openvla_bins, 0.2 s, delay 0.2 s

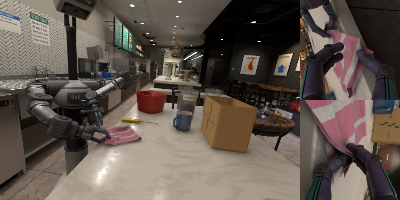R -171 150 556, 82 35 45, 41 -91 -6, 0, tips 0 -3 96, 8 1 98, -8 2 98. L -235 117 637, 41 73 -54, -37 68 64, 16, tips 0 14 96, 8 -13 97, -8 -13 97. Camera 1176, 8 -97 -22

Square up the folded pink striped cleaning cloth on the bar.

129 126 128 128 128 128 0 128 125 128 128 130 128 128 131 128 117 118 136 128 128 128 70 128 130 128 128 126 128 128 127 128
